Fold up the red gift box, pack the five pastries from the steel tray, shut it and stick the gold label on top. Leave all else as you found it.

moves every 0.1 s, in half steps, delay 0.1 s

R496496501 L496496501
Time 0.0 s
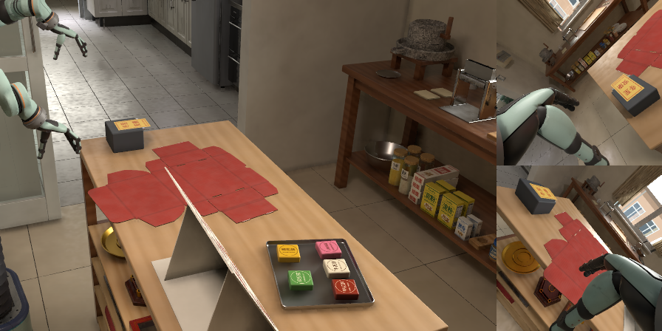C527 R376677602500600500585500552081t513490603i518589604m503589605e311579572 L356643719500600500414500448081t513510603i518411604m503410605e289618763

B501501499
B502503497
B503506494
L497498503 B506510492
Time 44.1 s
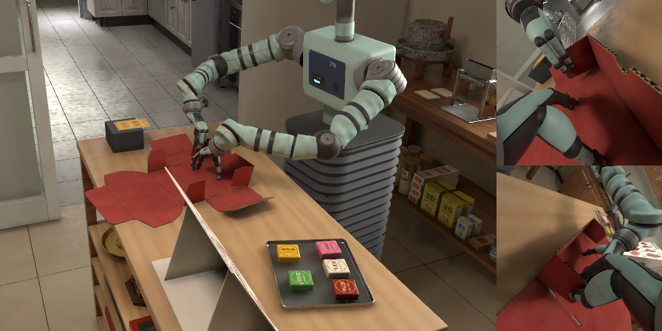C527 R467706681483598488556500417000t512534604i517544605m504545606e478664774 L477717655498600501576502435081t513509603i518411604m503407605e566675629

Rt501499500i500502500m501502500 Lm504509502
Rt500499500i500502500m501503500
Rt500495500i500506500m501506500 Lm503510502
Rt500490500i500509500m499509500 Lm503510502
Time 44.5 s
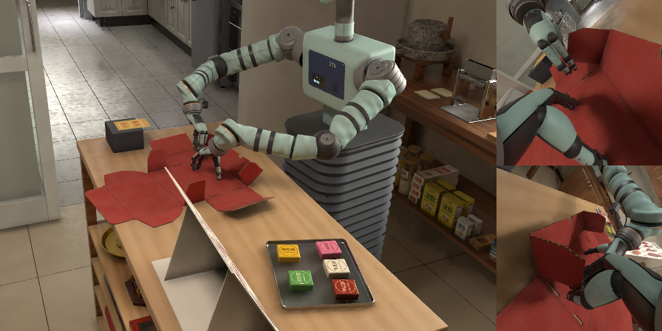C527 R466707682483598489556500417002t513532604i518546605m505548606e479665774 L477717655498600501576502435081t514509603i518411604m503408605e566675628

Ri500508500 Lm503511502
hold
Ri500503500 Lm503512502
hold
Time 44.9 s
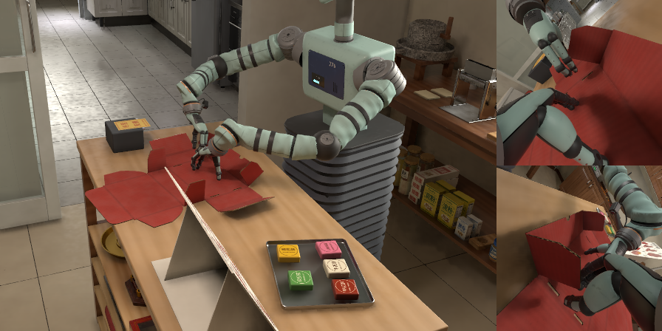C527 R466707682483598488556500417020t513523604i518555605m504556606e479665774 L477717655498600501576502435081t514510603i518411604m503408604e566675628

R495496497t500497500i500503500m499502499 Lt501496501m503513503
R468484479497500503500t500496500i500504500m499504499
R438474459494500508500
R424476449493500511500m500502500 Lm504514503
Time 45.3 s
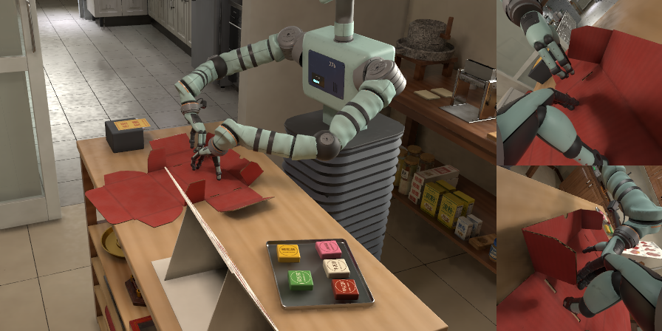C527 R463706680482598487556500417025t513521604i518558605m504558605e478664772 L477717655498600501576502435081t513510603i518411604m503408605e566675629

R421484446493500511500t500502500i500498500m500498500
R419494446494500513500t500504500i500499500m500499500
R427502450494502513500t501515496i499492498m500496499 Lm504515502
R457502470t500501500i500498500m500498500
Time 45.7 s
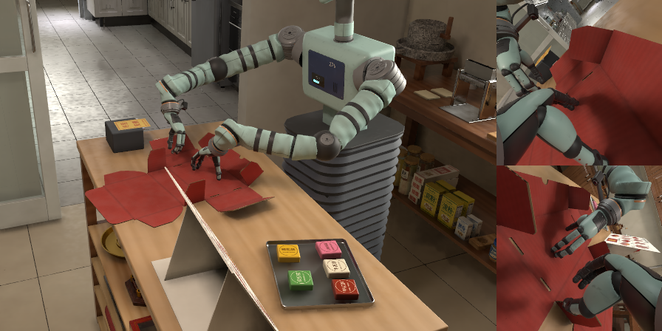C527 R445703668475595483556500417025t513521604i518559605m503559605e479661755 L477717655498600501576502435081t513510603i518411604m503409605e566676628

Rt501509498i500493499m500496500
R500498500t499494502i500502501m500500501 Lt500496500
R501498502499500503500t500504500i500497500m500498500 Lm503516502
Rt499494501i500503501m500501500 Lt500495501m503516503
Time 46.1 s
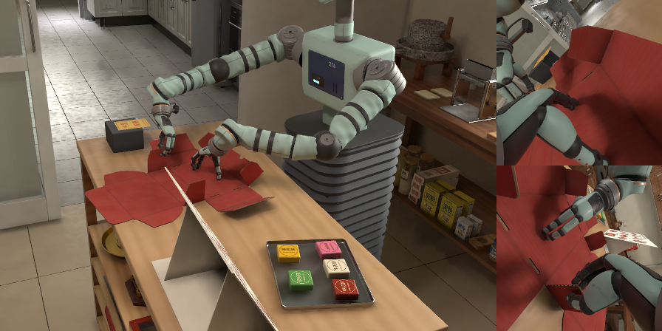C527 R440703664472594481556500417014t513528603i518553604m503556605e480660748 L477717655498600501576502435081t514510603i518411604m504409605e566676628

Rt500495501 Lt500496501
hold
hold
R502500499t500499500
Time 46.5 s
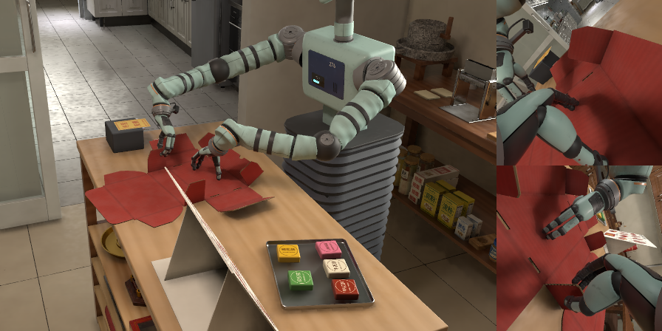C527 R439703664472594481556500417021t513523604i518556605m503556605e480660748 L477717656497600501576503435081t513509602i518411604m504410605e566676628

hold
Lm503516502
hold
hold
hold
hold
hold
hold
Lt499496501m502517502
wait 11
Rt500501500i500499500 Lm503517502
Rt500505500i500496500m500496500
hold
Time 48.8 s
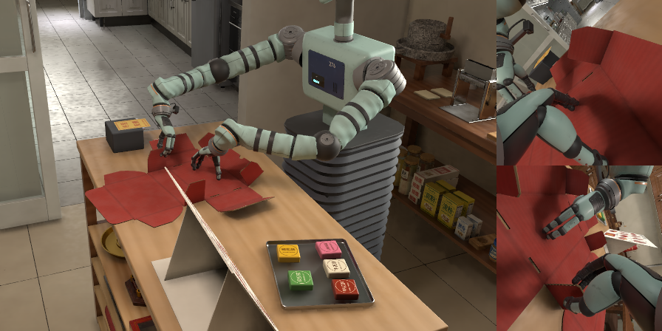C527 R439704664472594481556500417022t513522604i518556605m503557605e480660748 L477717656497600501576503435081t513509603i518411604m503410605e566676629

Rt500505500i500495500m500496500
Rt500504500i500495500m500496500
Rt500504500i500495500m500496500
Rt500504500i500495500m500496500
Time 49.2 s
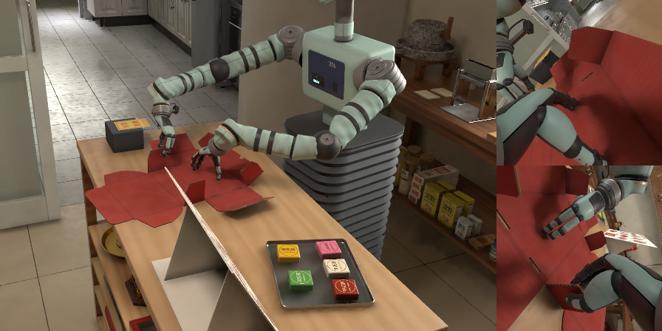C527 R439704664472594481556500417011t513528604i518551605m503552605e480660748 L477717656497600501576503435081t513509603i518411604m503410605e566676629

Rt500504500i500495500m500496500
Rt500504500i500495500m500496500
Rt500505500i500495500m500496500
Rt499500500i500499500m500495501
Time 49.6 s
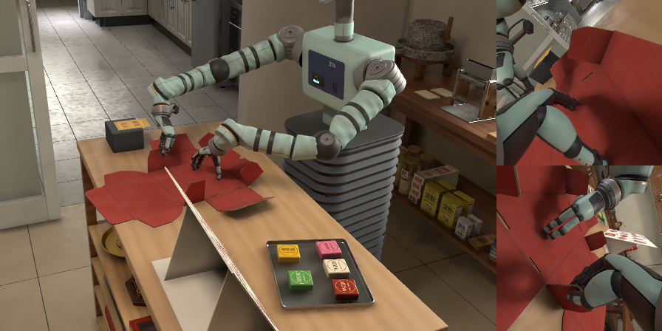C527 R439704664472594481556500417002t513532605i518545606m503547605e480660748 L477717656497600501576503435081t513509603i518411604m503410605e566676629

Rt500504499i499496499m500500499
Rt502519492i498487494m500496497
R501498497499498503500t504531483i498479489m501493494
R506496498494496508500t505535478i499476485m501490494
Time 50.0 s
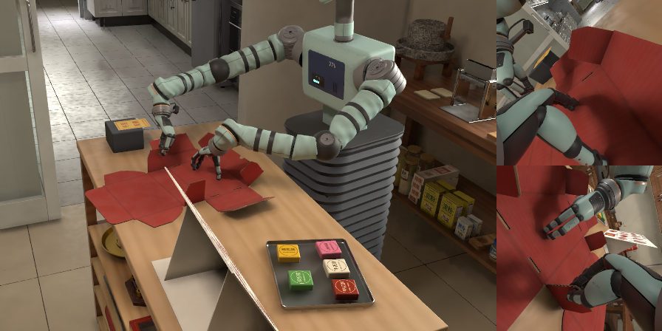C527 R439704664472594481556500417000t513533605i517544606m503545605e480660748 L477717656497600501576503435081t513509603i518411604m503410605e566676629

R509494501492498513500t505534479
R513494506490498514500i498475486m500490495
R516494512490500514500
R520494515490500514500m499489494
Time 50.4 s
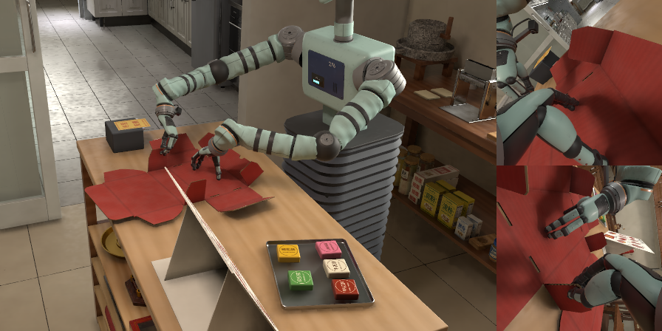C527 R441703664464590475558500418000t514535604i518544606m505544604e480663754 L477717656498600501576503435081t513509603i518411604m504410605e566676628

R521496514491500511500 Lt499496500
R521498514492500509500
R523500513496498508500 Lt499497500m500512502
R525502513497498505500 Lm500511502
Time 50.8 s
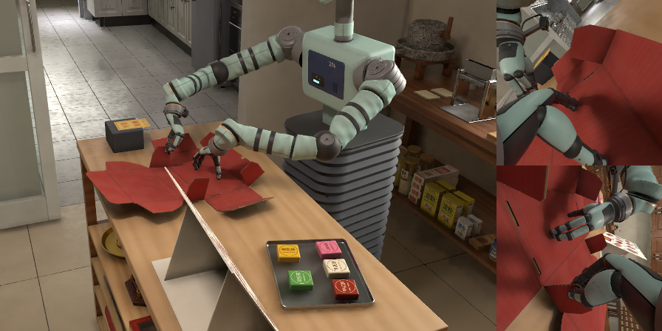C527 R444703667456584469557500418000t513535604i518544606m505544604e480667764 L477716656498600501575503434081t513508603i518411604m507414605e566676628

R526506517500500500500 Lt499499500m499509502
R527510519504500494500 Lt500498501m498508503
R526516517507500489500 Lm498507503
R524522515508500487500 Lt500498500m497506503
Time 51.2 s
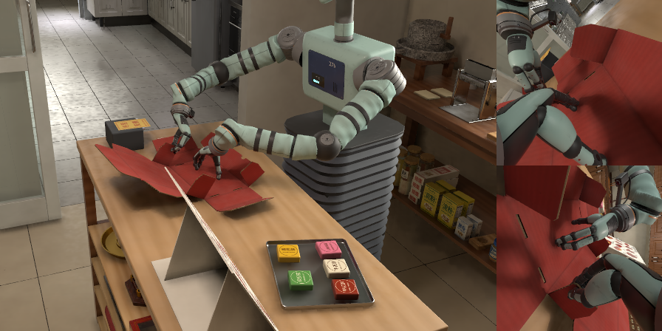C527 R449704670455583468557500418000t513535604i518544606m504544604e480669769 L477716656497600502575503434081t513508603i518411604m507415605e566676629

R521526514509500489500 Lm497505502
R519532513509500489500i497475485m500491495 Lm497504502
R514534510508498491500 Lm496503502
R508536506506498492500 Lm496503502
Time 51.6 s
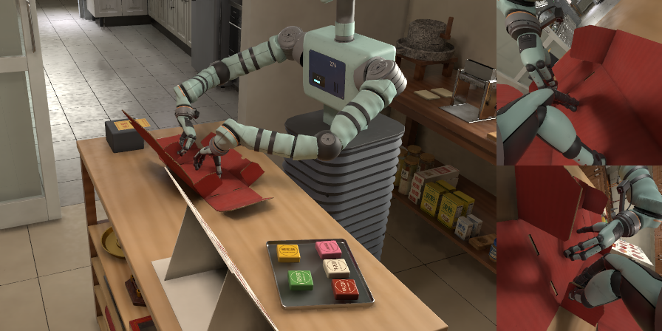C527 R454708673461588473557500418000t512535604i518544606m505544604e481670771 L478716656497600502575503434081t512507603i518411604m506415606e566676629

R503532501504500494500 Lt502500501m496502502
R498528501 Lt502495502i500503501m495506501
R496522499 L500494494t502495502i500504501m495507501
L500462494t502494503i500501501m496503501
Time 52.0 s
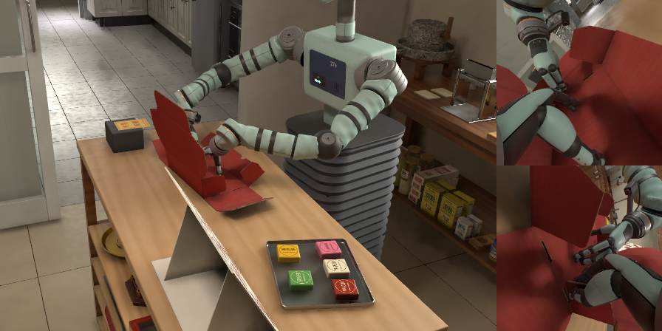C527 R456713675463589474558500418000t512535604i518543606m506544603e482672771 L478716656497600501575503434080t511506603i518411604m505414606e566676629

Rt507533479m498490495 L501430496t500497501i500504500m501503499
L506418498497500499500i500507500m502502498
L520424496497504503500i500510500
L532434489496506506500t500498499i500507499m501504499
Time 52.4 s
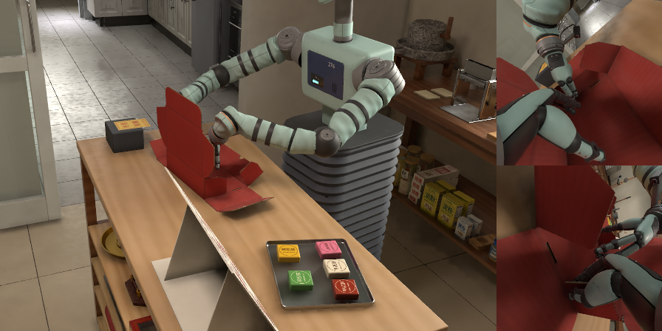C527 R455715674464590474558500418000t512534604i518543606m507544603e482672771 L478705655500600500575500434069t513500605i517418606m503420606e565670625

L551450477492510509500t500492499i500507499m501505500
L569468465489514512500t500497499i500504499m500506500
Rt508534479m497489495 L581482457486516515500t500496500i500505500m500505500
L586490455484518516500t500495500i500506500m500506500
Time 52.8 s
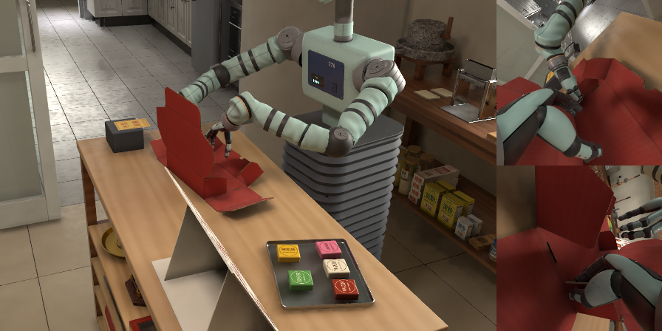C527 R455714674464590474558500418000t512534604i518543606m507544603e482672771 L488693650492599494570501429056t513495604i517428605m504425605e574667615

L589492456484520516500i500506500m500505500
Rt509534479m499491496 L587494457486520515500t500495500i500505500m500505500
L560498470490514509500t500495500m500505500
L525500488m500504500
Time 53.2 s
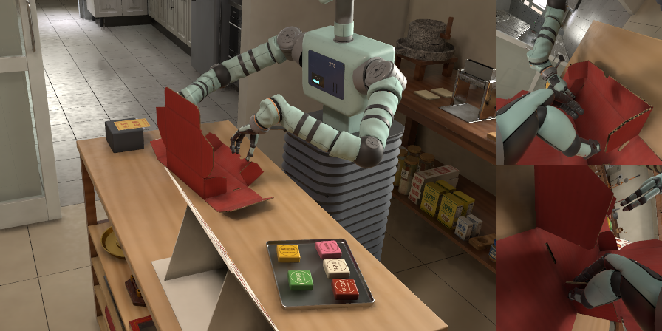C527 R455714674464590474558500418000t512534604i518543606m504544604e482672771 L506691640477596484560501420045t513490604i517434605m503432605e595669606

R501504502m501492496 Lt500499500i500501500m500501500
Lt501489498i500508499m500503499
Lt500498500i501500500m500501500
L501498502498500501500i500498500
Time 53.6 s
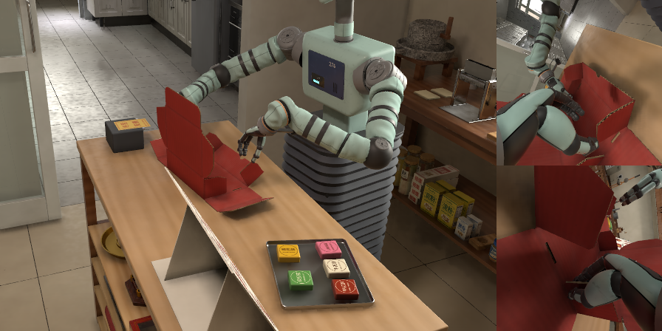C527 R455715674464590474558500418000t513534604i518543606m504544604e482672771 L509692638475595483557500418036t513486604i517438605m503435605e598669605

L502504499t499499501i500501501m500502501
Rm500491495 L499524496t500496500i500503500m500501500e501524510
L496542493500502500500t499500500i500501500
L496548493t500496500i500504500m500505500
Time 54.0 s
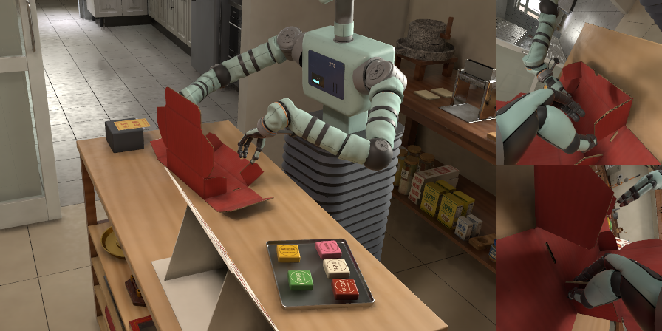C527 R455715674464590474558500418000t513534604i518543606m505544604e482672771 L509694638475595482557500418031t513482604i518439605m504437605e599671606

Rm499490495 L498542494t500496500i500505500
L501524497m500505500
Lt500497500m500501500
Rm497488494 Lt501484495i500510497m500505498
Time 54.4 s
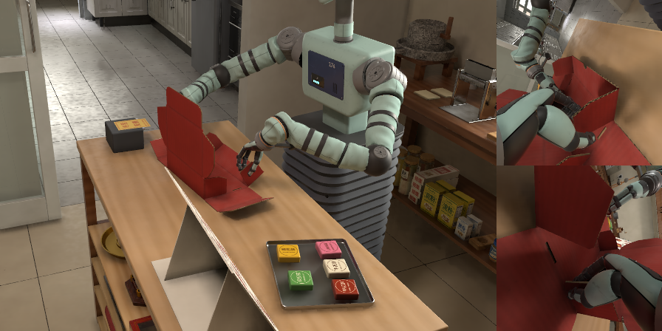C527 R455715674464590474558500418000t513534604i518543606m507544604e482672771 L508703636475595482557500418023t513479604i518444605m504442605e600676608

Lt500498500i500503500m500503500
L501496502500502500500t500499501i500503501m500504501
Rt509534479m500492496 Lt499502502m500503501
L501498502t500498501i500504500m500505500
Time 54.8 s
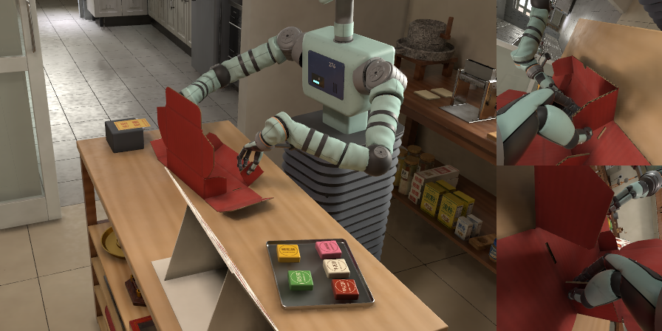C527 R455715674464590474558500418000t513534604i518543606m503544604e482672771 L508703636475595483556500417013t513473604i518448605m504445605e600676608

Lt500496500i500506500m500506500
Lt500495500i500506500m500505500
Lt500495500i500506500m500505500
Lt500495500m500506500
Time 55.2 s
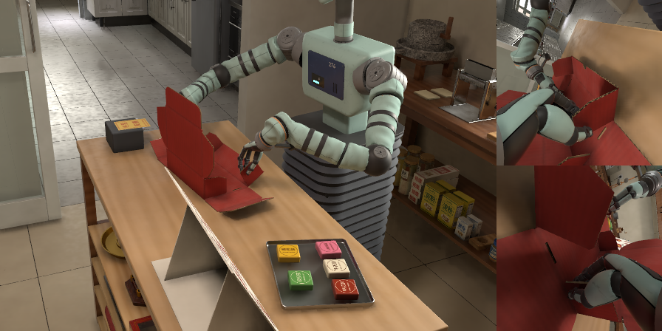C527 R455715674464590474558500418000t513534604i518543606m504544604e482672771 L508703636475595483556500417004t513470605i518454606m504452606e600676608

Lt500498499i500503499m500504499
Lt501484493i499512494m500504497
L497500499t504472485i498520490m500507495
L489502497504500494500t505465479i497524486m501509494
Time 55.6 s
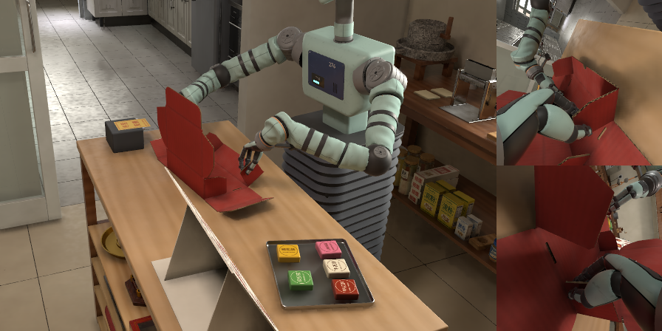C527 R455715674464590474558500418000t513534604i518543606m504544604e482672771 L508703636475595483556500417000t513468605i518456606m504456605e600676608

L479506494509500489500t505467480
L475512487507500489500i497524486
L476518485506500492500m498510494
L478524484503500495500
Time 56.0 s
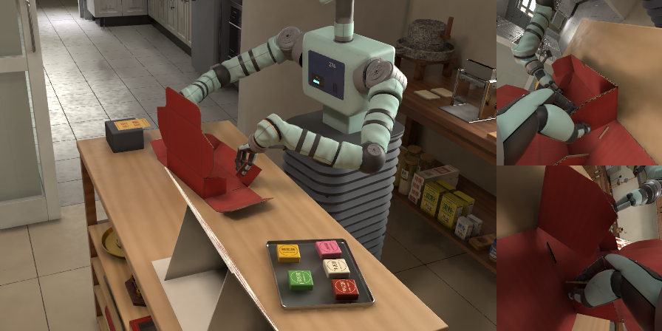C527 R455715674464590474558500418000t513534604i518543606m504544604e482672771 L504705635481597487556500417000t513466604i518457605m507456604e594675609

L482528485
L486528490
R501504502501500502500 L489526493
R503504503498502513500 L494520494
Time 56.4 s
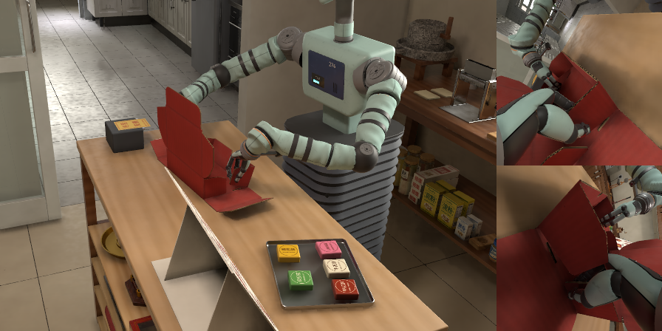C527 R455715674464590474558500418000t513534604i518543606m504544604e482672771 L500709632483598489556500417000t512466604i518457605m501456604e590675611

R506504504497502522500 L496516495
R508504504496500527500 L499512498
R506504504496500527500 L502510499
R505502503495500525500 L502508499
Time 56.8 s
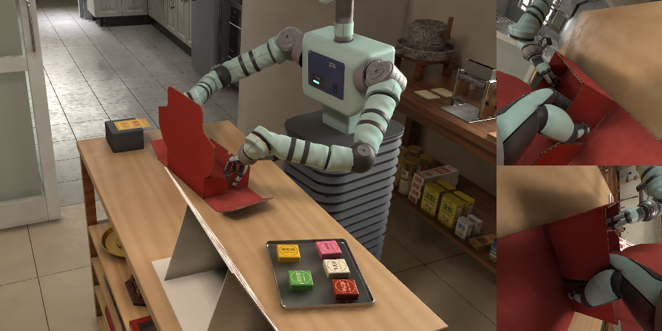C527 R455715675451583472557506418000t513534604i518543606m504544605e483674774 L499712631483598489556500417000t512466604i518457605m501456604e589676612

R504502501496498520500 Lt503478489i498516492m503507496
R503502501500498513500 Lt501494498i499504498m501502499
Lt500501500i500499500m499499500
Lt500501500i501499500
